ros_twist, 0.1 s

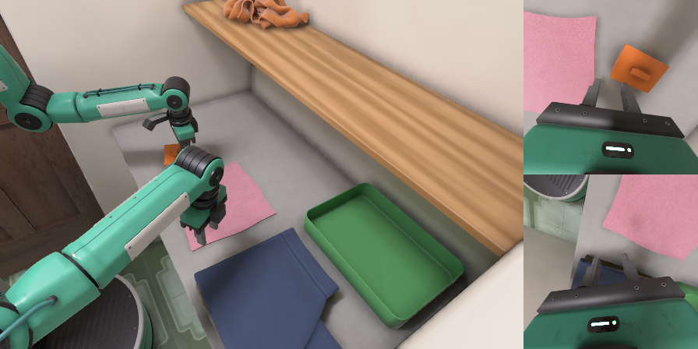R 579 -47 107, -1 0 -100, 59 80 -1, 40. L 524 284 78, 0 2 -100, -29 96 2, 40. Base. Camera 607 -471 716, 15 69 -70, 98 -17 5

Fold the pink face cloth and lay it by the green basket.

right_twist: {linear: {x: 0.087, y: 0.113, z: -0.057}, angular: {x: -0.04, y: -0.01, z: -0.50}}
right_gripper: {position: 0.040}
left_twist: {linear: {x: 0.038, y: -0.042, z: 0.000}, angular: {x: -0.02, y: 0.02, z: -1.13}}
left_gripper: {position: 0.040}
cmd_vel: {linear: {x: 0.000, y: 0.000}, angular: {z: 0.00}}
